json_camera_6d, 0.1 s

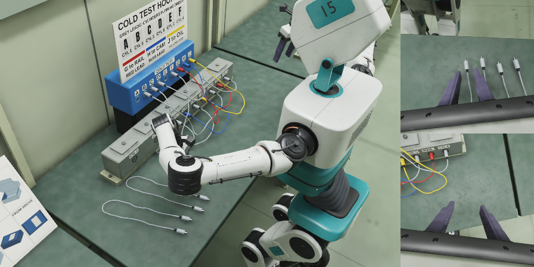R 356 -336 1612, -16 57 81, 81 -39 44, 64. L -22 173 1319, 38 78 50, -37 62 -69, 31. Base. Camera 1103, 1 -73 -68
{"right": {"position": [0.356, -0.336, 1.612], "rotation": [-0.568, -0.722, 0.395, 0.806, -0.393, 0.443], "gripper": 0.064}, "left": {"position": [-0.022, 0.173, 1.319], "rotation": [0.847, -0.072, -0.527, -0.374, 0.622, -0.687], "gripper": 0.031}, "base": [0.000, 0.000, 0.000]}

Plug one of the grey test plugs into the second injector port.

{"right": {"position": [0.356, -0.336, 1.612], "rotation": [-0.568, -0.722, 0.396, 0.807, -0.393, 0.441], "gripper": 0.065}, "left": {"position": [-0.017, 0.184, 1.326], "rotation": [0.850, -0.077, -0.521, -0.366, 0.625, -0.690], "gripper": 0.022}, "base": [0.000, 0.000, 0.000]}
